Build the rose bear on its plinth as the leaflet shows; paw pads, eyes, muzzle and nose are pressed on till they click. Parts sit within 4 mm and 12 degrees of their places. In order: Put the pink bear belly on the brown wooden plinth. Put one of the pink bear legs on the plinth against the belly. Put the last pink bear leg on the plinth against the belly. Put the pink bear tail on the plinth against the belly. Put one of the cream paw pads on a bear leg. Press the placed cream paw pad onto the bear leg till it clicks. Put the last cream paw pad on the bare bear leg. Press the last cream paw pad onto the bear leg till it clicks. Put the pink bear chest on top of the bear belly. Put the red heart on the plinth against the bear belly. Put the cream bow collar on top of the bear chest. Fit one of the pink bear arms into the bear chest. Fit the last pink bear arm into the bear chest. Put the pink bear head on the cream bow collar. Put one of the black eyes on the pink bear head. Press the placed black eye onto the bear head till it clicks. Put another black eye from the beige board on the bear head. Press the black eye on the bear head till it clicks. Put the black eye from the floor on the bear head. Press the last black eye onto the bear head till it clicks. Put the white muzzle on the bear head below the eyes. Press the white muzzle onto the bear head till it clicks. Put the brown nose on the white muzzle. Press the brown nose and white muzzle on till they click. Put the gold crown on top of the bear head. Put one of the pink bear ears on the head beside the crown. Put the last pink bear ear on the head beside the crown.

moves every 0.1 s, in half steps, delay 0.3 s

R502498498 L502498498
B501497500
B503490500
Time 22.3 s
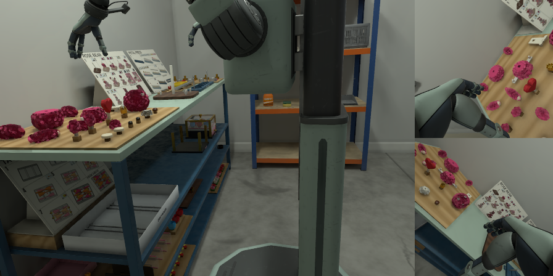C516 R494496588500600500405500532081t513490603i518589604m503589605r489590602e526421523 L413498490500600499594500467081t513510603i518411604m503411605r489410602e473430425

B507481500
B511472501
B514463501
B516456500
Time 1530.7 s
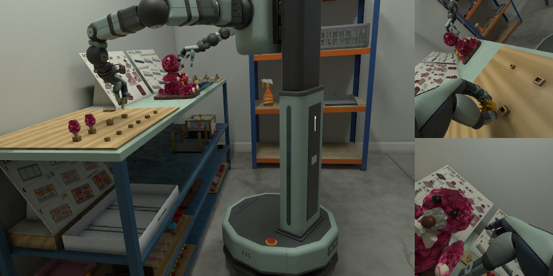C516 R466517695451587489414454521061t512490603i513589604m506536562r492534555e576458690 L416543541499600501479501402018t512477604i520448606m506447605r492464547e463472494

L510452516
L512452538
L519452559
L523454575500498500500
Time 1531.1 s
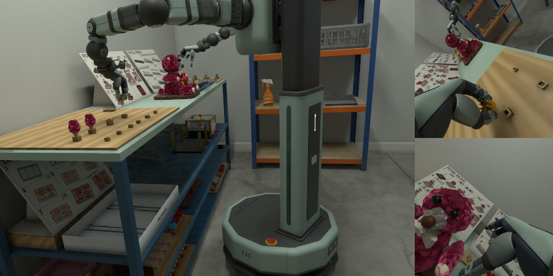C516 R466517695451587489414454521061t512490603i513589604m506536562r492534555e576458690 L416538542499600501479501402018t512477604i520448606m506447605r492464547e463471494

L524456583
L527456584
L526456582500498500500e478494531
L526454580e475494536
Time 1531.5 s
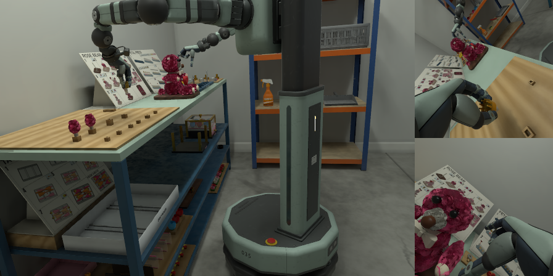C516 R466517695451587489414454521061t512490603i513589604m506536562r492534555e576458690 L419528554499600501479501402017t512477604i520448606m506447605r492464547e462470495

L526456580
L526456580502498500500
L528454580
L528454580
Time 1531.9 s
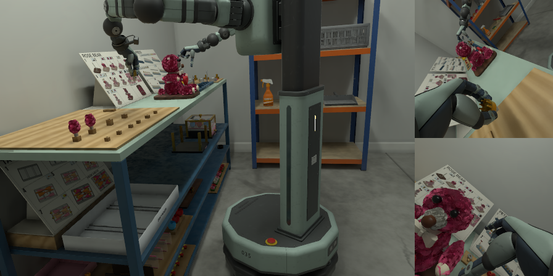C516 R466517695451587489414454521061t512490603i513589604m506536562r492534555e576458690 L424518573499600500481500402017t512477604i520448606m506447605r492464547e458468501

L526456580
L526458582500498500500
L527460584
L525464585e484484575
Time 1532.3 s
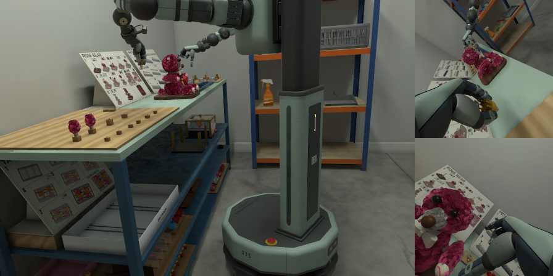C516 R466517695451587489414454521061t512490603i513589604m506536562r492534555e576458690 L429509591500600501481501402017t512477604i520448606m506447605r492464547e453464511

L525470585500498500500
L529474584
L529474586502498502500
L529478586502498502500
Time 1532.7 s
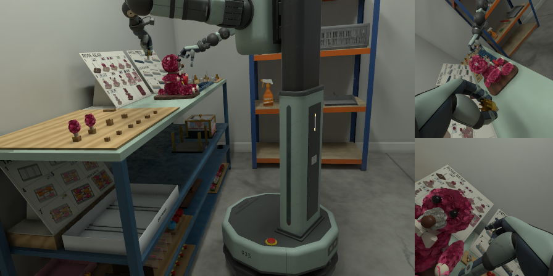C516 R466517695451586489414454521061t512490603i513589604m506536562r492534555e576458690 L434500610500600501482501402017t512477604i520448606m506447605r492464547e449459526

L529480586502498500500
L529480588500496500500
L529480588e521484594
L530482590
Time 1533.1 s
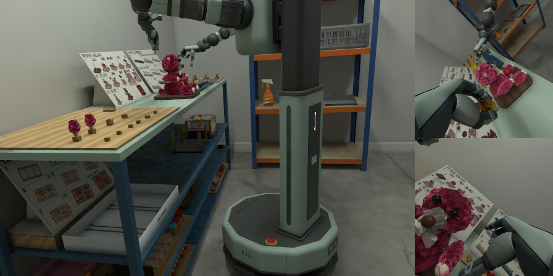C516 R466517695451586489414454521061t512490603i513589604m506536562r492534555e576458690 L440495629500600501484501401017t512477604i520448606m506447605r492464547e448454543

L530486590502498500500
L528492588
L527500584
L524504571
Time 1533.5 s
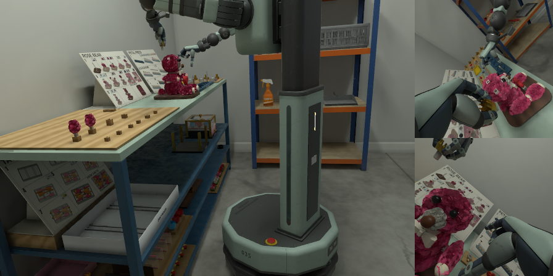C516 R466517695451586489414454521061t512490603i513589604m506536562r492534555e576457690 L446491650500600501486501401017t512477604i520448606m506447605r492464547e453450563

L520506553m499510496
L513512530
L505516511
L500516500
